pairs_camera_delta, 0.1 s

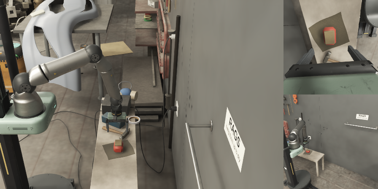R -154 226 2116, 0 87 49, -100 1 -2, 110. Base. Camera 1376, 0 -87 -49

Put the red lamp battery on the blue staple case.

position x=+0 y=+12 z=+7 rotation rx=+0.1 ry=+0.1 rz=-0.2 | base forward=+0 left=+0 turn_left=+0.0
